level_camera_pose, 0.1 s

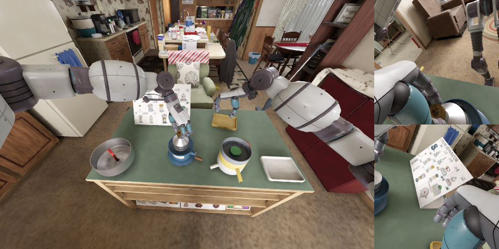R 210 446 549, -1 100 0, -77 -1 64, 62, tips 21 17 153, 29 99 154, 6 99 154. L -37 480 421, -1 100 0, -73 0 69, 26, tips 21 -32 153, 29 -79 155, 5 -78 154. Base. Head 0 45. Camera 1459, 0 71 71, 100 0 0
R553612387499600500423499564062t500500500i500500500m500500500 L491620355499600500427500569026t500500500i500500500m500500500 B500500500 E500500

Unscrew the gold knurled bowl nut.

R553612387500600500423500564062 L491620355500600500416500555011t505464488i500524491m501512495
